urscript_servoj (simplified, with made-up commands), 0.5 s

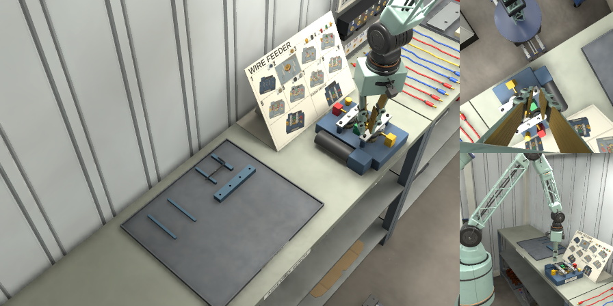R joints 14 34 127 0 19 -155, 609 -147 920, 0 0 -100, 63 77 0, 18. Torso joints 146. Base. Camera 122 929 2099, 46 -46 -76, -73 -69 -3
servoj([0.2490, 0.5931, 2.2131, 0.0038, 0.3369, -2.7092])
rq_move(230)
set_torso([0.146])
set_base([0.000, 0.000, 0.0000])

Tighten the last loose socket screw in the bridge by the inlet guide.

servoj([0.2535, 0.6324, 2.2155, 0.0015, 0.2952, -2.9106])
set_base([0.000, 0.000, -0.0004])
